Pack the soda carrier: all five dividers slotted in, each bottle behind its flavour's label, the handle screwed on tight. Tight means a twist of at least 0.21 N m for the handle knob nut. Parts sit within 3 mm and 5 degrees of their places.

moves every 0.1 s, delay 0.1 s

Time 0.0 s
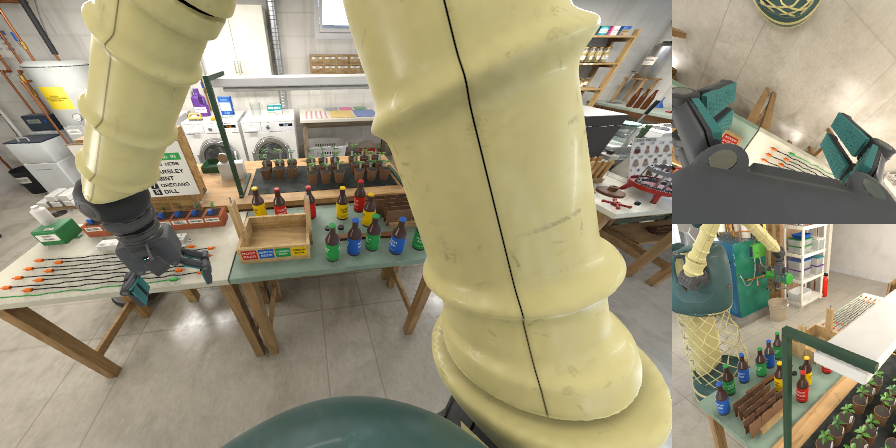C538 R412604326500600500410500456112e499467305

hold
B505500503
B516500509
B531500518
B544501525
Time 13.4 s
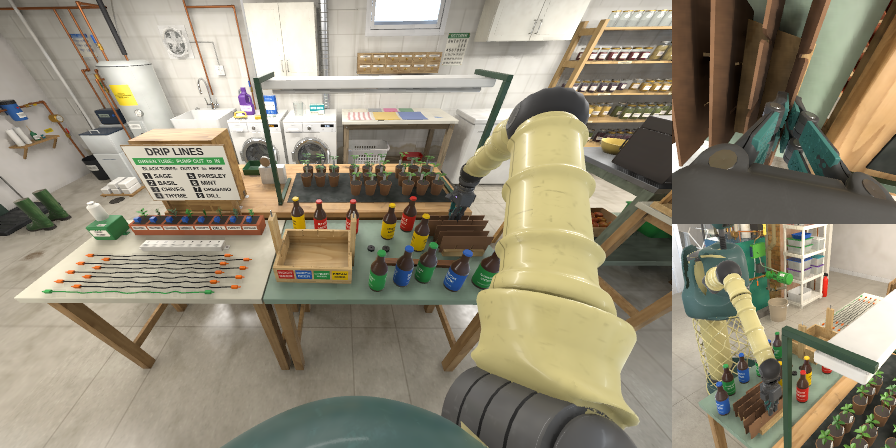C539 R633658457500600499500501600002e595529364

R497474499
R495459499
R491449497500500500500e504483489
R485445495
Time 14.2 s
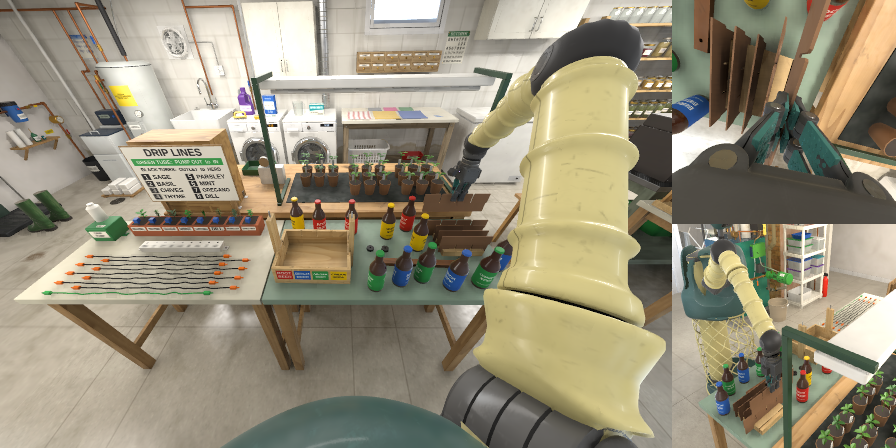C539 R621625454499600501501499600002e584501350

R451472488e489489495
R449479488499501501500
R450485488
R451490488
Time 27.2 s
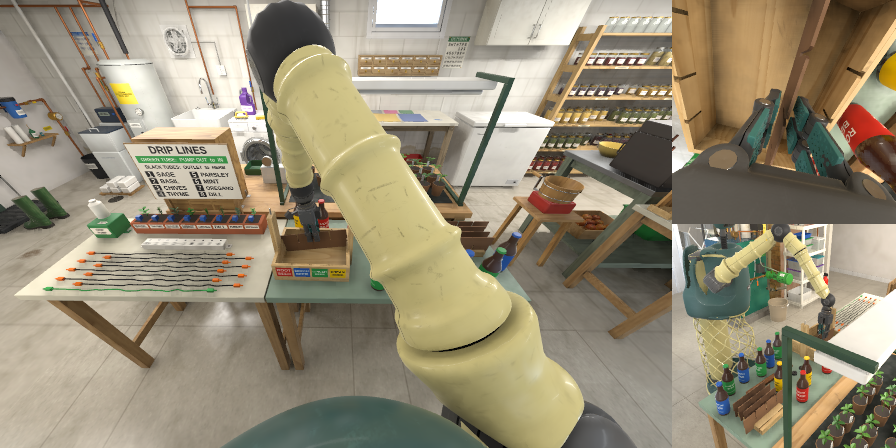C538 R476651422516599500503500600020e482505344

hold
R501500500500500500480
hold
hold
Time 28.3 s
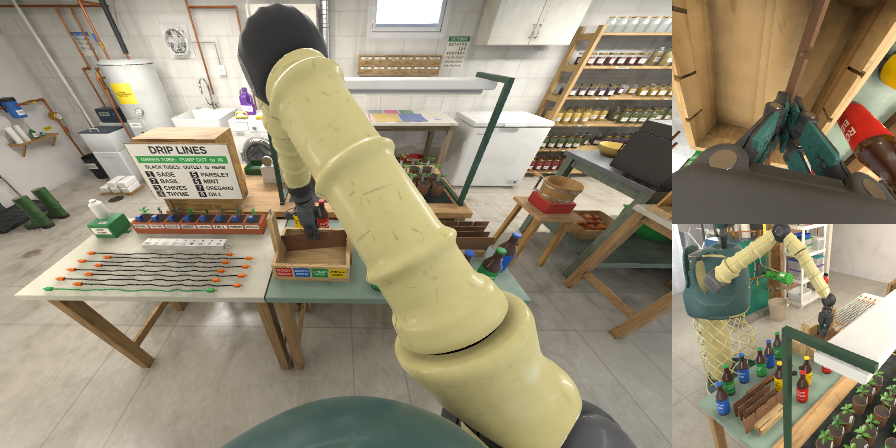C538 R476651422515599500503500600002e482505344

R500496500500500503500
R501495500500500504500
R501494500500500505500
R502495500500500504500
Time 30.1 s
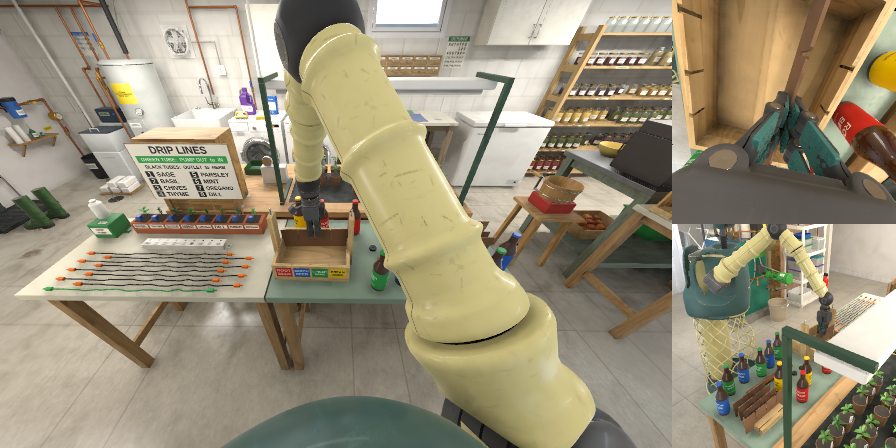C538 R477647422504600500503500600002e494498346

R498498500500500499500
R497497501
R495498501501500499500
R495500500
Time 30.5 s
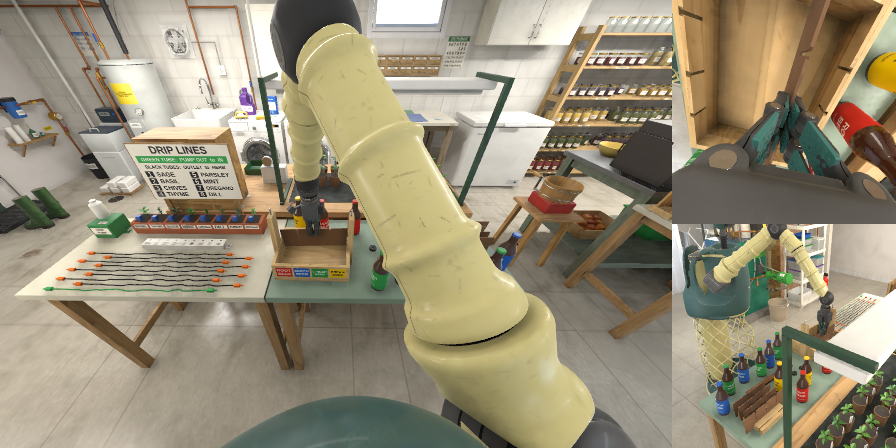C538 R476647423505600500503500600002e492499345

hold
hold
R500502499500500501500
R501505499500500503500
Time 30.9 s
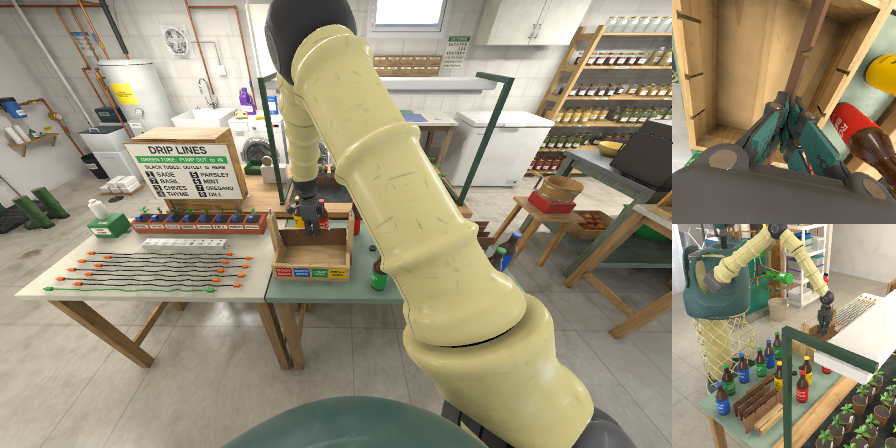C538 R476647423505600501503499600002e492499345

R502507500500500504500
R503508500500499504500
R503511500
R502513499500500502500
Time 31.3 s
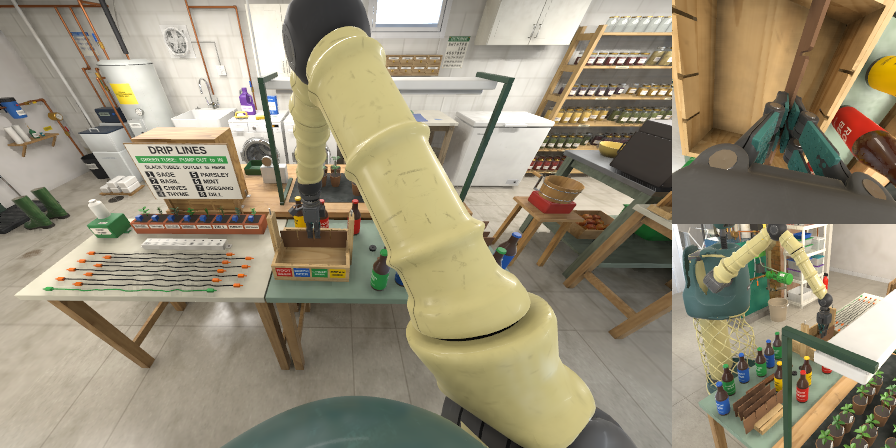C538 R477651422500600500503500600002e496500349

R501514500
R502514500
R501511500
R501508499
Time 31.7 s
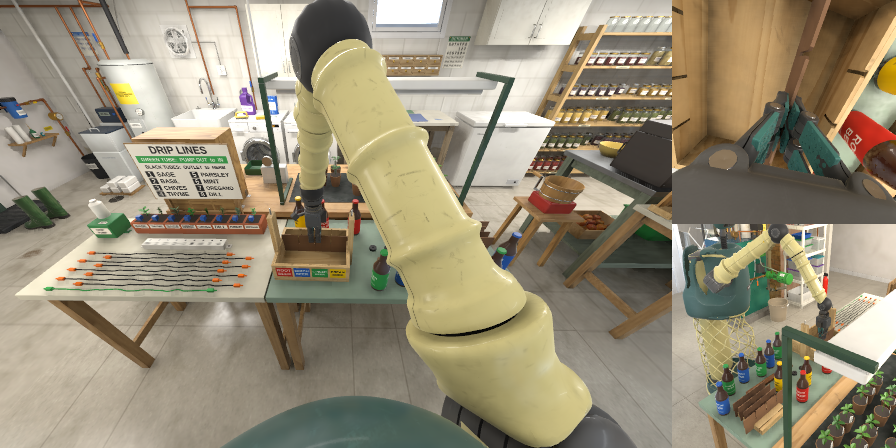C538 R477656422499600500503500600002e497503352

hold
R501501500
hold
hold
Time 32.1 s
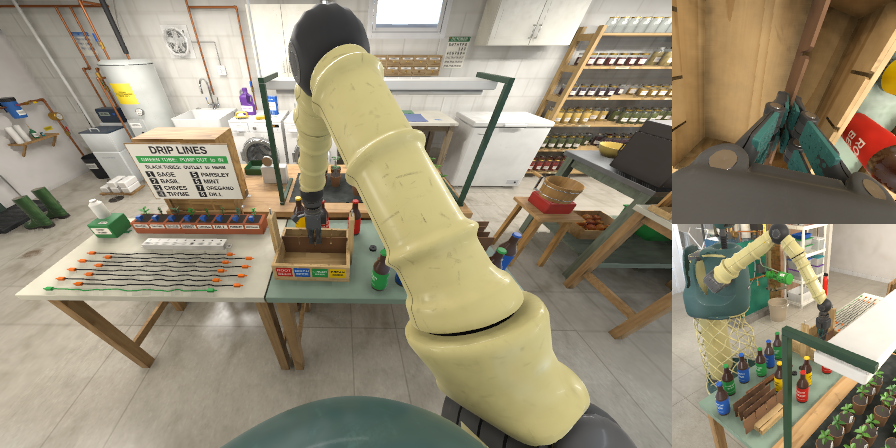C538 R477657423499600501503499600002e497504352

R500500500
hold
hold
hold
R500500500500500500500
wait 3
R500500500500500500514
R500500500500500500512
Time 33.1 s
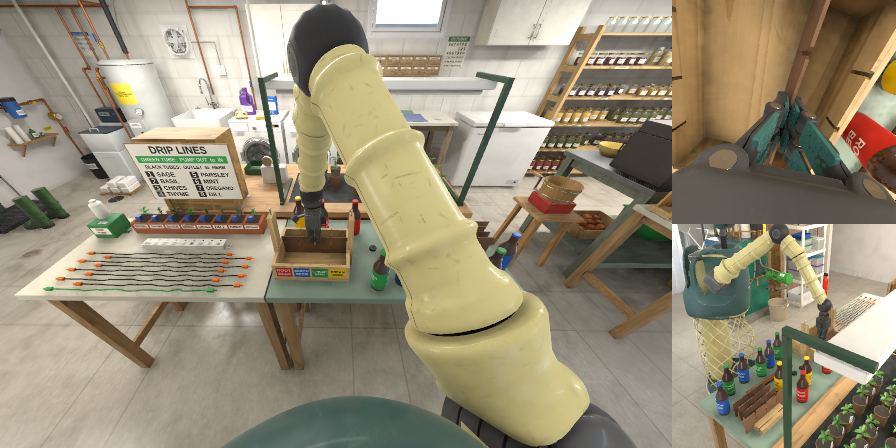C538 R477657423499600500503500600002e496504352

hold
hold
hold
hold
R501487500
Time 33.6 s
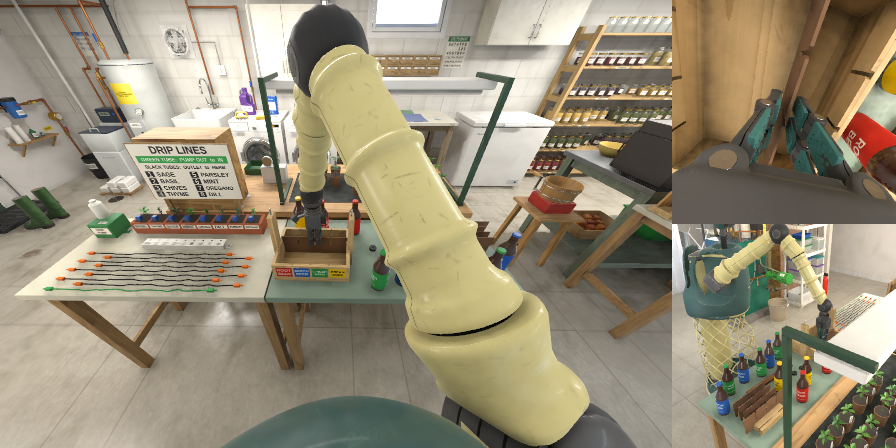C538 R477657423499600500503500600018e496504352

R503474500
R510462501
R520457504
R532460509
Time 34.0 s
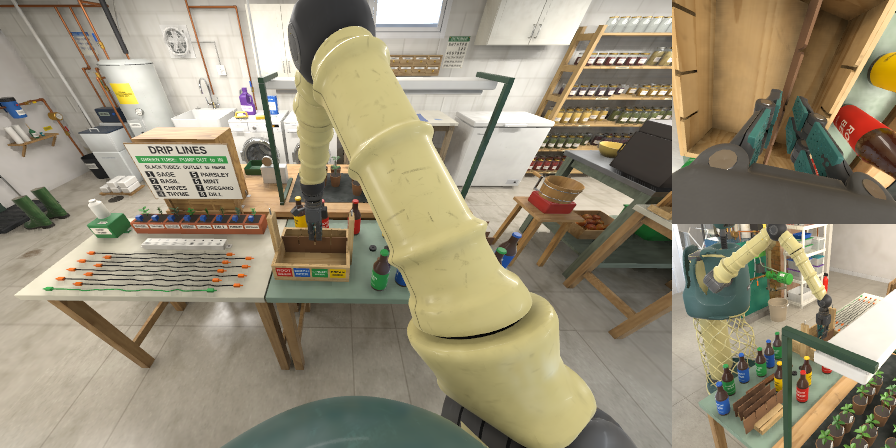C538 R482643424499600501503499600018e501495346

R542467512500499500500
R547475514e536485501
R548481514e535490504
R550486514e533494505
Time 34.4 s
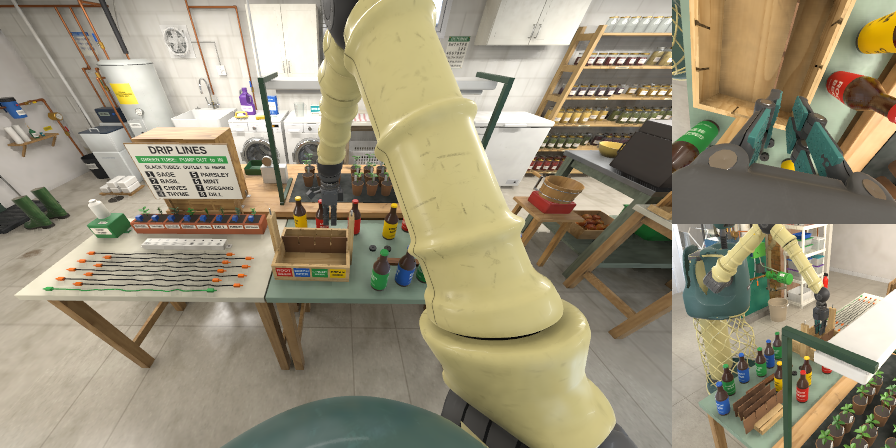C538 R501631429499600501502499600018e515487346

R551489513e532496506
R552492514e533499507
R553494514500500499504e533501508
R553496513
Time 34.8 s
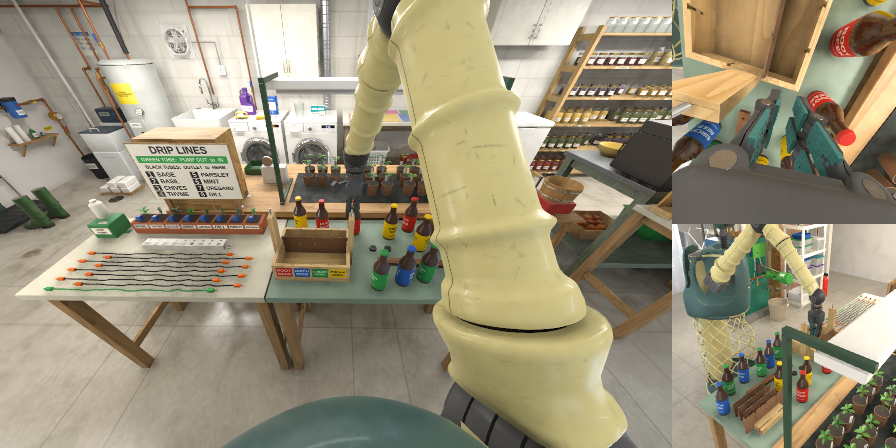C538 R521628435499600501502499600018e530486349

R553496512
R554496510
R554496509
R554496508
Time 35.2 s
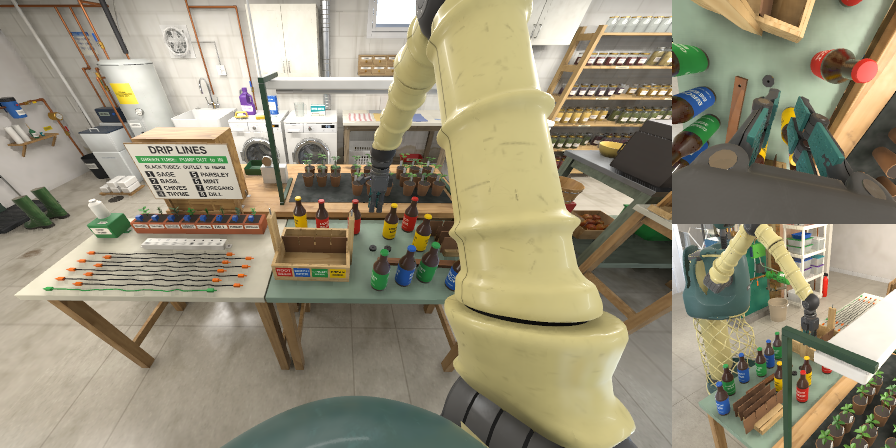C538 R544626440499600501502499600022e545487351

R555496507
R555495506e537504501
R554495504
R554497504
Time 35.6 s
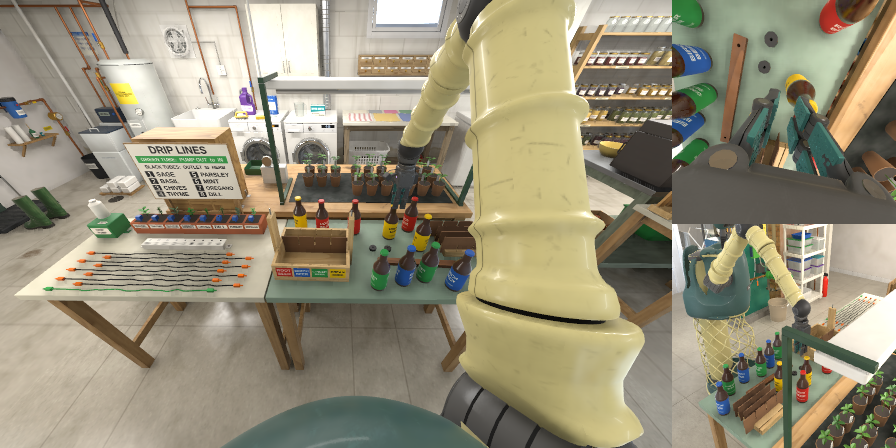C538 R571624443499600501502500600022e560489351

R553498505500499499500
R553499506
R554500506
R555502506e534514503
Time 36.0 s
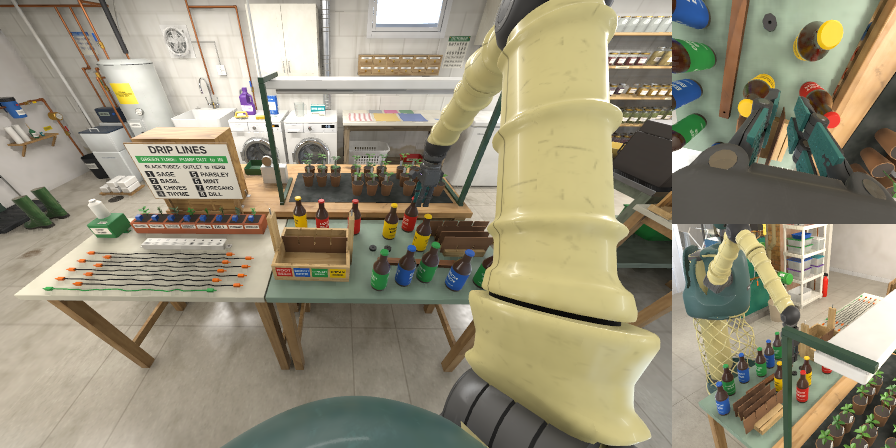C538 R591624445500600500501500600022e574493352

R554504505
R554508505
R553511506
R550516506
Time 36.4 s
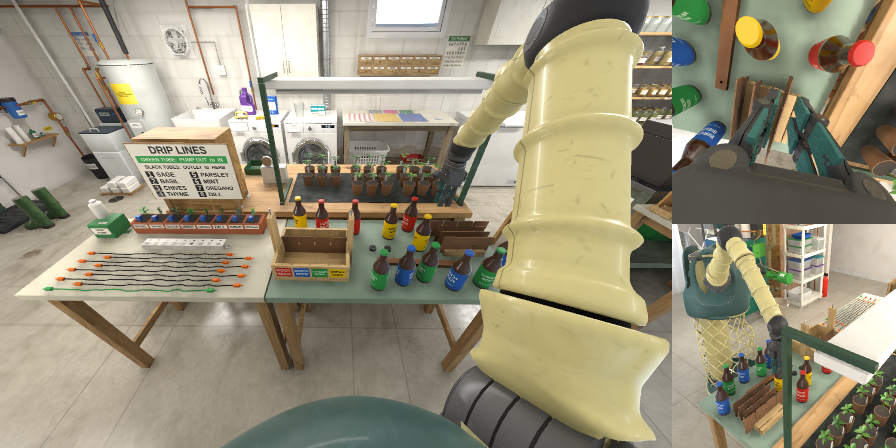C538 R615626448500600500501500600022e588501354

R548523505
R539532503e527531510
R528538502
R515533501
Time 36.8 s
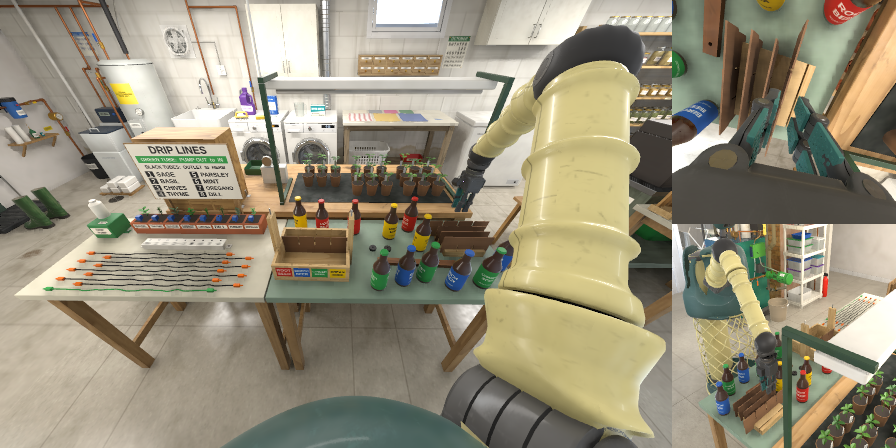C538 R634638450500600500501500600022e599514358

R504524500
R497511500
R496503497
R495497497
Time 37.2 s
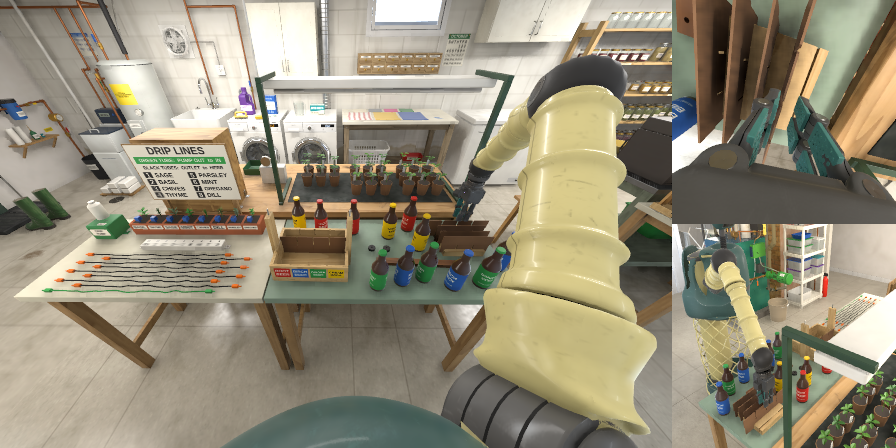C539 R635649449499600500501500600022e596517358

hold
hold
hold
hold
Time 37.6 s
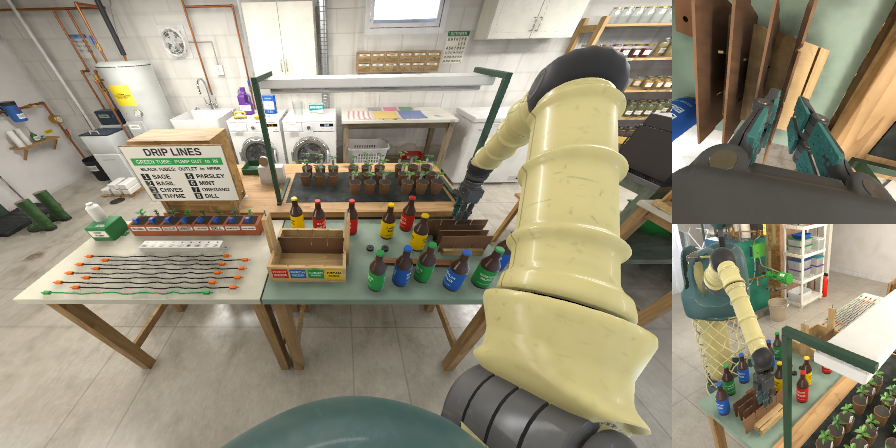C539 R632648448500600500501500600022e592514356

hold
R497500499
R497501499
R498502499
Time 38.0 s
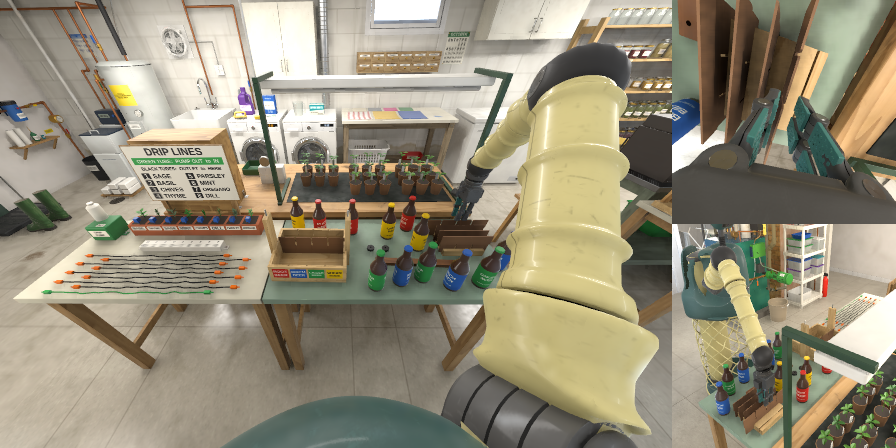C539 R632647448500600501501499600022e593514357

hold
hold
hold
R503509501
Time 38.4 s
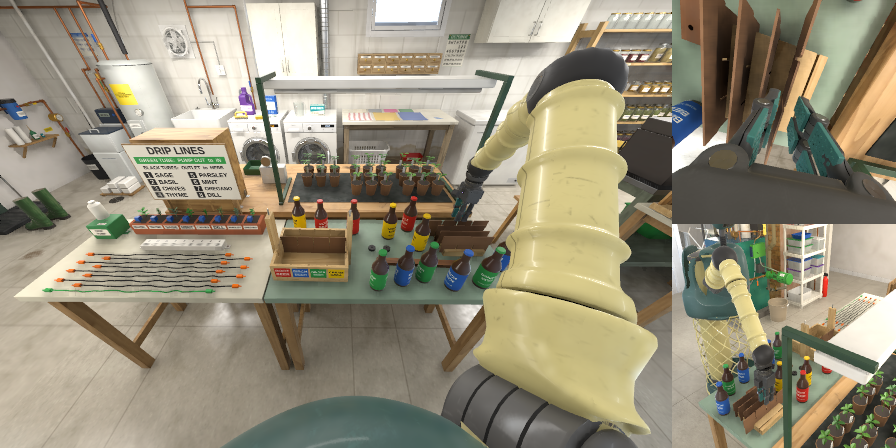C539 R635647449500600501501499600022e598516359

R504516501
R504520501
R503520501
R500516499
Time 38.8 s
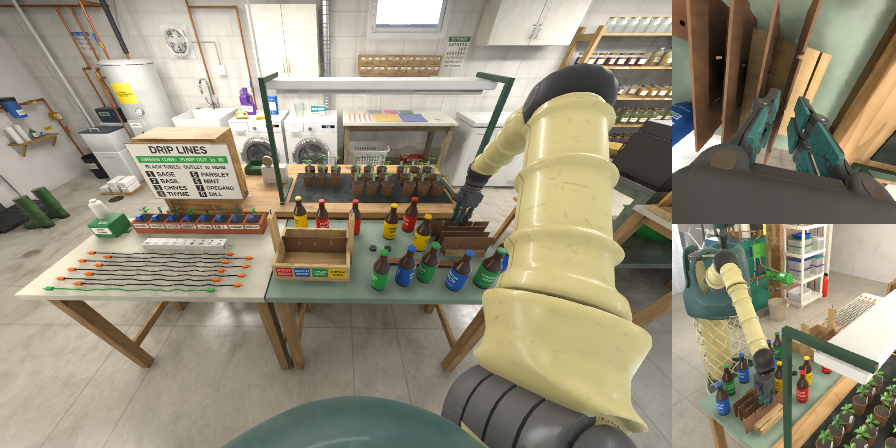C539 R637653450500600500501500600022e600522362

R497510499
R496503498
hold
hold
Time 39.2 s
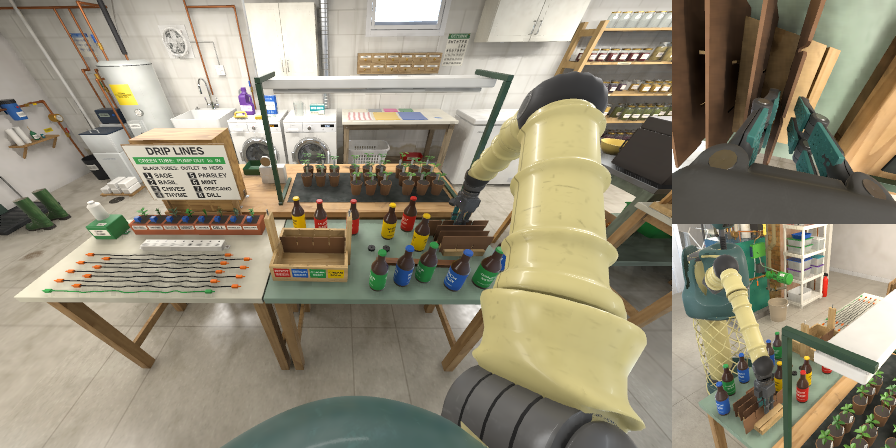C539 R633659449500600500501500600022e595522361

R495496498500500500478
hold
hold
hold
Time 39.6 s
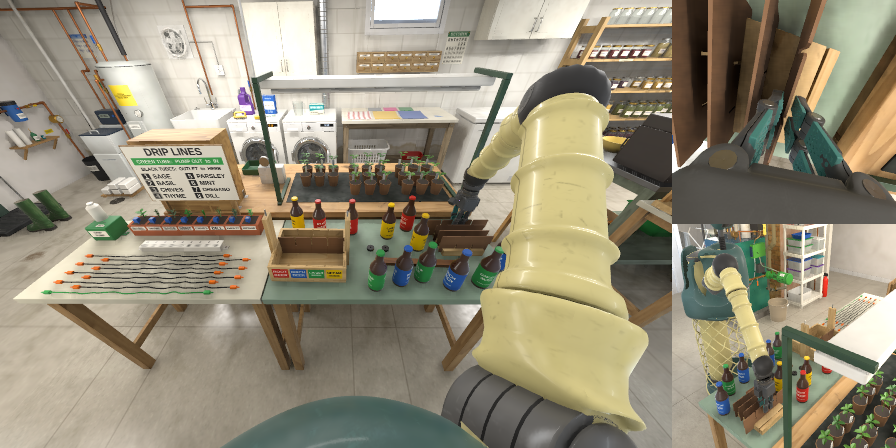C539 R632658448500600500501500600002e593520360

R498499499
hold
hold
R500501500
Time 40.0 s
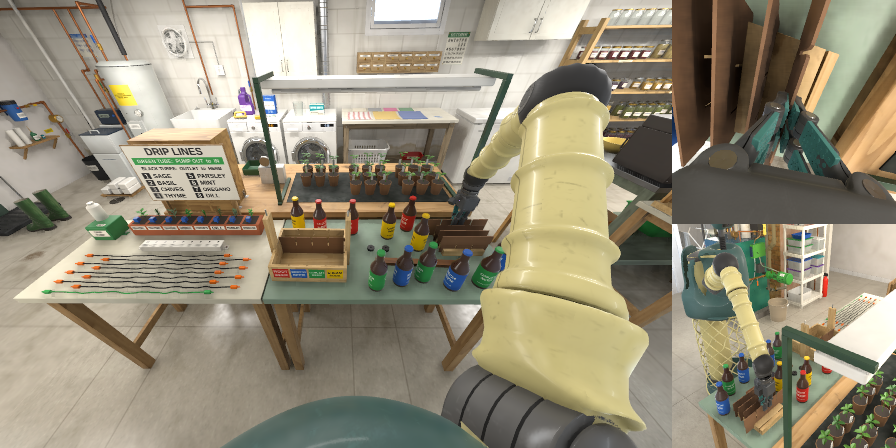C539 R632657448500600500501500600002e595521360

hold
hold
hold
R502503500
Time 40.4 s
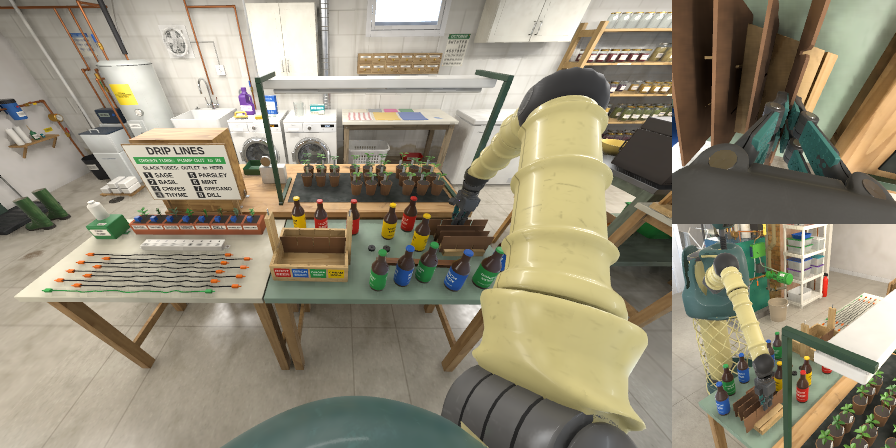C539 R634657449500600500501500600002e598522362

R504504500
R505504501
hold
hold
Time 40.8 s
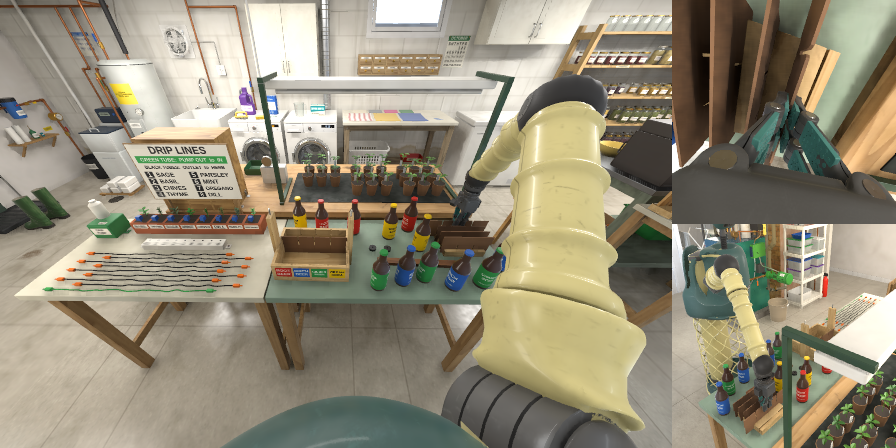C538 R637658450500600500501500600002e601525363

R501499500
R501489500
R498477500e499485492
R490462499e494474489
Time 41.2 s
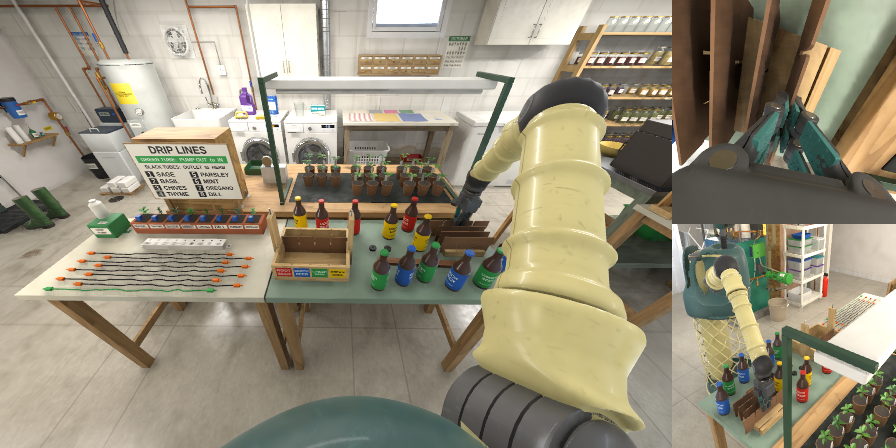C539 R637654450499600499501501600002e600522361

R479453496e489466486
R467452493
R458454490
R452458489499500500500
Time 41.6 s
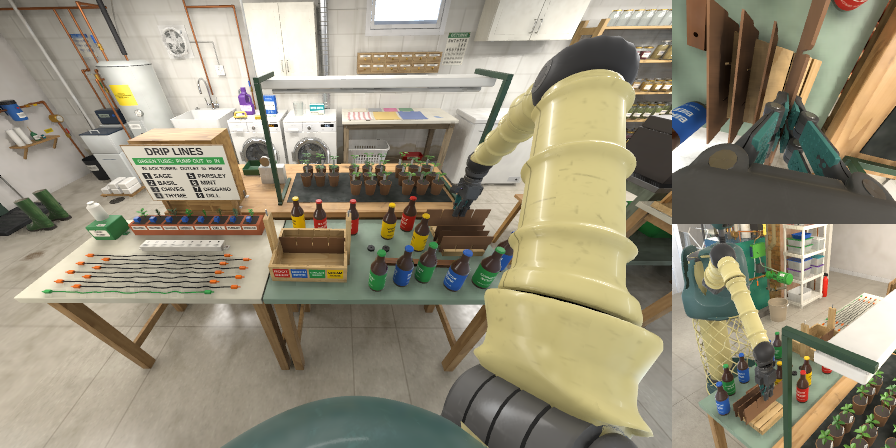C539 R625639447499600501501499600002e587505352

R449461488
R448465488
R448468489
R449472491500500501500e490490494
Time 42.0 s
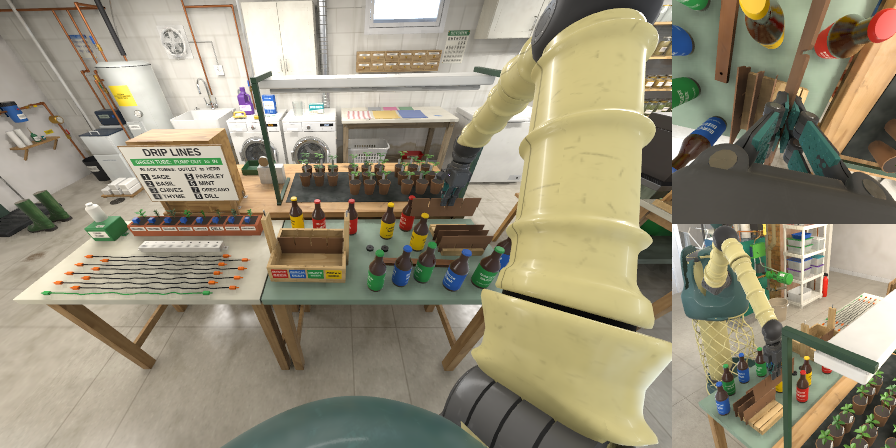C539 R605624442499600501501499600002e572490345

R451475492
R455478492
R458481494499500502500
R461484495
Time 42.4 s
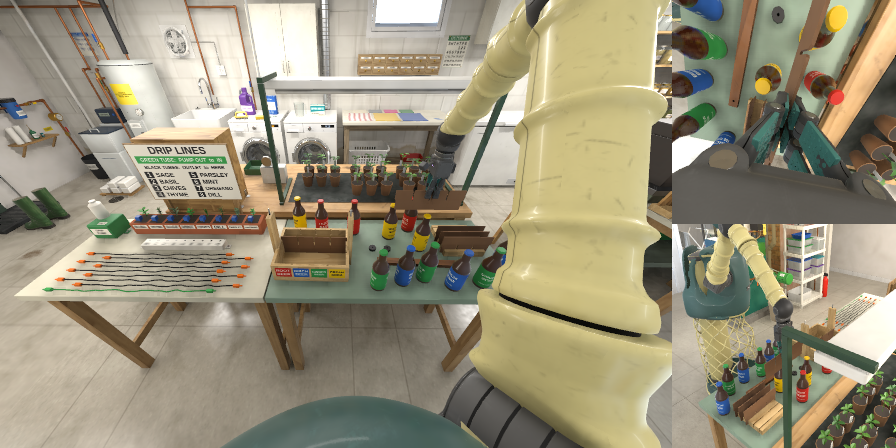C538 R587610441499600501501499600002e570483344

R460485493e480485487
R453481489
R448477485
R445478483500500501500
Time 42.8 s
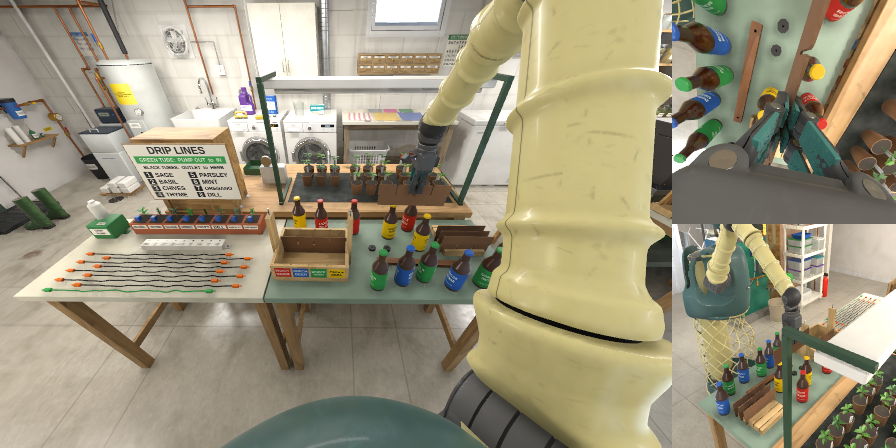C539 R568605436497600500501500600002e555476336

R446482483
R450485484
R454488486e478489485
R455489486
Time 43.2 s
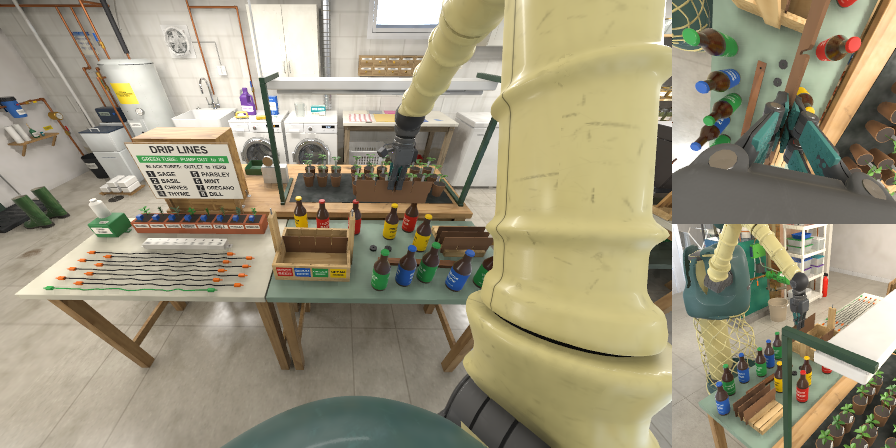C538 R547597430497600501501499600002e546470330

R452487483500500501500
R448486481500500501500
R448487481
R451489483500501501500
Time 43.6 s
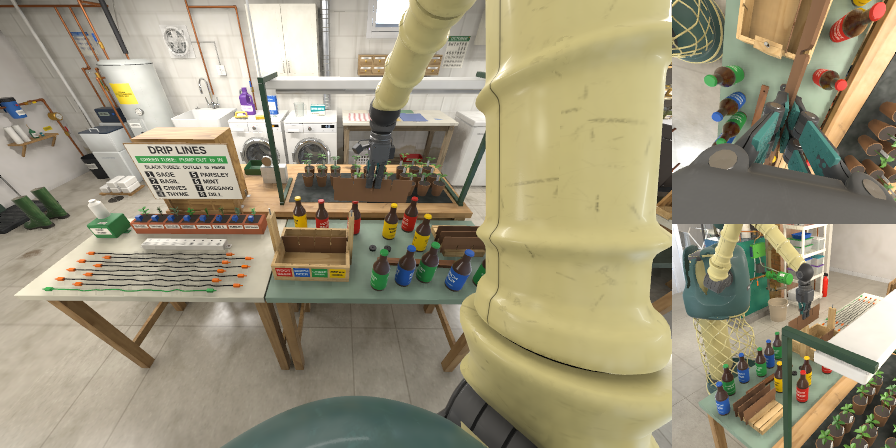C538 R526592423496600501502499600002e533466322

R450491483e478494484
R450493482e479496485
R450495481500500501500e476497485
R451499482
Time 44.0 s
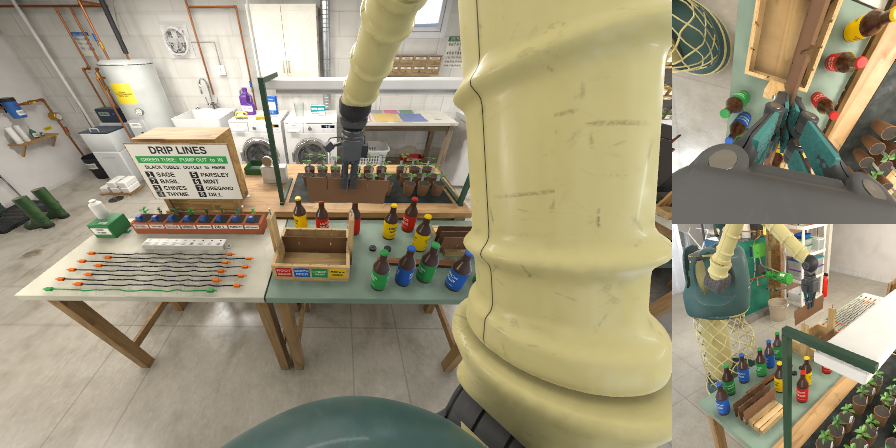C538 R504588415496600501502499600002e522464315

R451505483
R454516484499500502500
R460527486
R473539491500500501500
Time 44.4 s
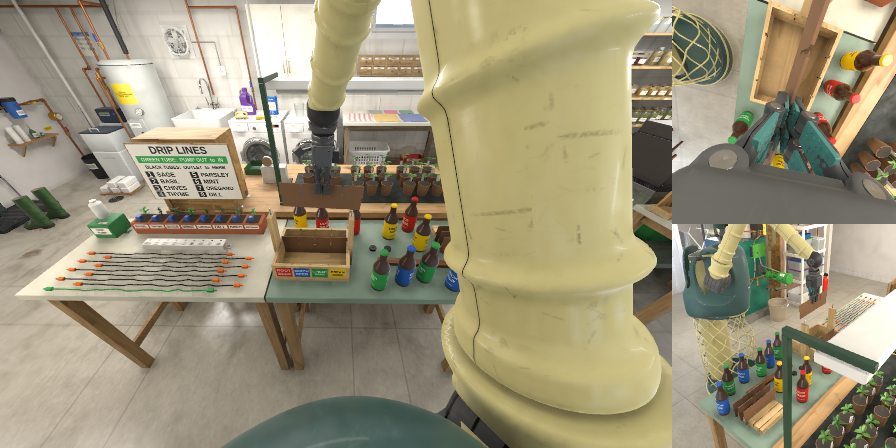C538 R483593408494600500503500600002e510466313

R485548495
R494553498
R499554499e496520531
R501554500e497522532
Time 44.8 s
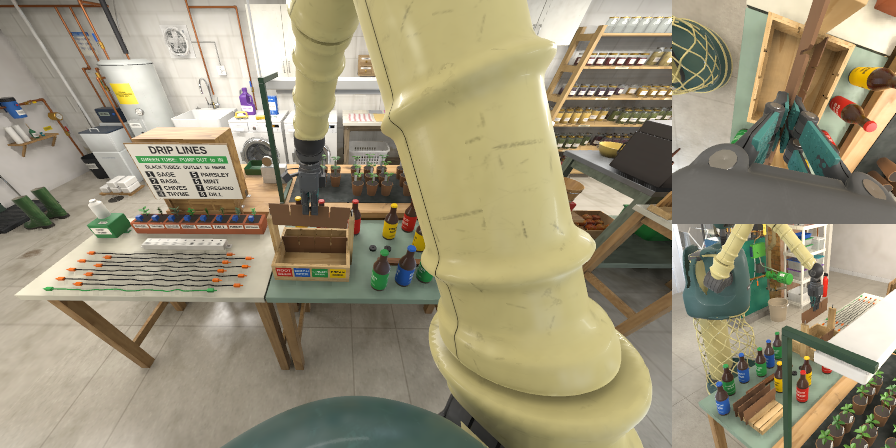C538 R477614406494600500502500600002e505474324

R501550501
R500538500
R500524499
R501512499
